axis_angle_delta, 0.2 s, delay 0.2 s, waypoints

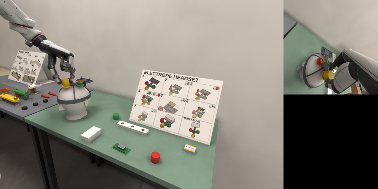R 591 164 981, -16 -29 -94, 90 -43 -2, 17, tips 20 39 177, 22 92 178, 9 64 89, -15 61 79, -31 60 72. Base. Camera 81 -528 1210, 84 42 -36, 46 -89 4

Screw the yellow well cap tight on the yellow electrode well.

position: -0.1 -0.3 0.0; rotation: 0.88 -0.48 0.00 14.0; gripper: 2.2; thumb: 0.0 -0.3 0.0; index: 0.0 0.3 0.0; middle: 0.0 0.0 0.1; ring: 0.0 0.0 0.0; little: 0.1 0.0 0.0
base: 0.0 0.0 0.0
